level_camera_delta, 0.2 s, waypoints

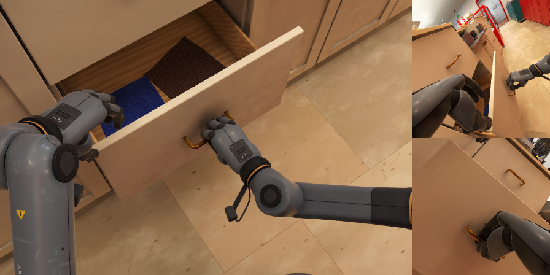R 12 900 401, -37 77 53, -43 -64 63, 0, tips 17 43 121, 24 51 123, 6 50 122, -13 52 121. L -165 660 297, 6 99 12, -46 14 -88, 43, tips 17 -17 124, 26 -77 125, 6 -77 125, -15 -77 121. Camera 1464, 0 91 41, 100 -1 0

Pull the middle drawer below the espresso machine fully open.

R532497453500500500501t504525487i499484492m500494497r500495498 L501499499500500500501t500500500i500500500m500500500r500500500
